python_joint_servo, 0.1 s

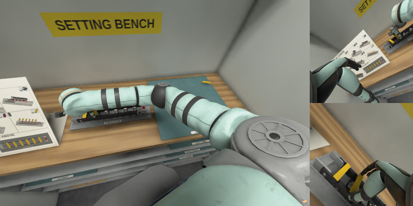R joints 71 13 -64 80 67 -118 130, 525 44 62, 0 0 -100, 96 -29 0, 35, tips 13 5 105, 13 69 105, 6 37 53. L joints -19 90 50 142 114 -97 78, 323 341 264, -1 0 -100, -100 -1 1, 81, tips 13 10 103, 18 -89 104, 3 -90 105. Torso joints 279. Base. Head -29 47. Camera 107 -36 541, 53 -33 -78, -48 -87 4
right.servo_j([1.247, 0.219, -1.112, 1.404, 1.172, -2.058, 2.262])
right.gripper.move(0.035)
right.move_thumb(0.013, 0.005, 0.105)
right.move_index(0.013, 0.069, 0.105)
right.move_middle(0.006, 0.037, 0.053)
left.servo_j([-0.330, 1.574, 0.868, 2.477, 1.989, -1.692, 1.368])
left.gripper.move(0.081)
left.move_thumb(0.013, 0.010, 0.103)
left.move_index(0.018, -0.089, 0.104)
left.move_middle(0.003, -0.090, 0.105)
torso.move(0.279)
base.move(0.000, 0.000, 0.000)
head.move(-0.506, 0.821)

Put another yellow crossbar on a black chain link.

right.servo_j([1.242, 0.215, -1.118, 1.394, 1.157, -2.042, 2.255])
right.gripper.move(0.020)
right.move_thumb(0.014, 0.022, 0.104)
right.move_index(0.014, 0.056, 0.103)
